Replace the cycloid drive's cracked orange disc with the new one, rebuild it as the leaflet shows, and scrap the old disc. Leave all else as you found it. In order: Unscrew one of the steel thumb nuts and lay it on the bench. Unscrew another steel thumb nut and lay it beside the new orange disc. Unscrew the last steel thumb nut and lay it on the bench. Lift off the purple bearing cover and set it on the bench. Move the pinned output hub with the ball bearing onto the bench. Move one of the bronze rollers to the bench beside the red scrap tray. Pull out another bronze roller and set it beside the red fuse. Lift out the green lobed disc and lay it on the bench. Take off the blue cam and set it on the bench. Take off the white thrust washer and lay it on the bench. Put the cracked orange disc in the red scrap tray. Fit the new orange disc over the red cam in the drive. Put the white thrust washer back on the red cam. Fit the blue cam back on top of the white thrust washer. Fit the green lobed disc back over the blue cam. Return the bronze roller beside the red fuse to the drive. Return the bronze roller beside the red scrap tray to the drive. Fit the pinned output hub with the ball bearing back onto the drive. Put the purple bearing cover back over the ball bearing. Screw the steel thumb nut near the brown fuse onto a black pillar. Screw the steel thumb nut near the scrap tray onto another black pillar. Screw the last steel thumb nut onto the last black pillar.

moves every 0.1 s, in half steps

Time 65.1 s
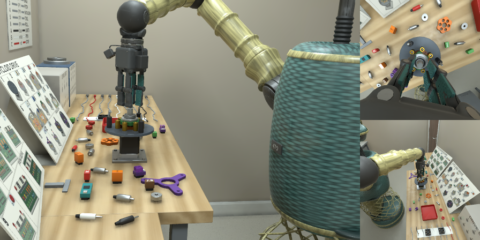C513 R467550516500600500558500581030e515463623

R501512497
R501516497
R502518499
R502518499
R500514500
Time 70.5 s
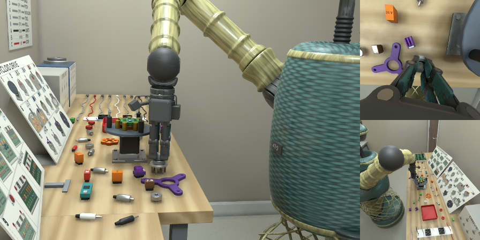C513 R491579488500600500510500600022e496464595

R500484500
R500464500
R500440500e523486521
R500416504e532482533
R497402514500498500500e539480541
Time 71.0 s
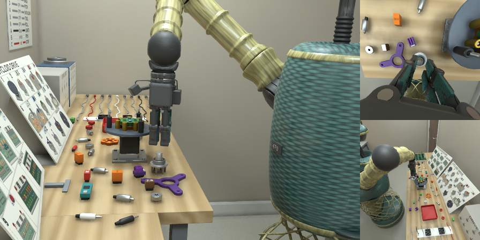C513 R490566489500600500510500600021e501461599

R490400531500496500500e543488559
R484412553502492499500e542504572
R474438574502488499500e536522585
R468464585502486499500
R471488581502486499500
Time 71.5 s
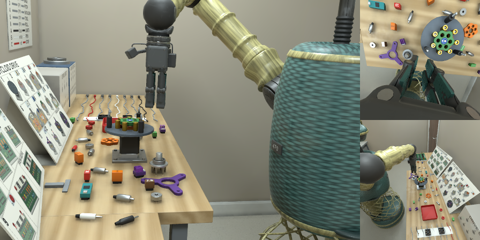C513 R485546504500600499501501600021e512464619

R475506569502488499500
R483526547502492499500
R490542525502496499500
R495548510e486522507
R499546503501498502500
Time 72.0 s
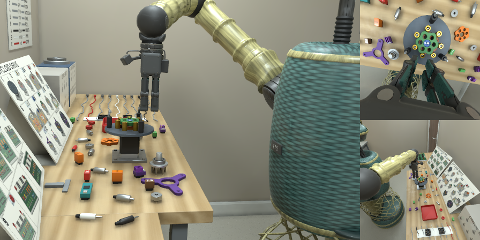C513 R481552515501600500494500600021e513472629

R500534500
R501518497
R501506497
hold
hold
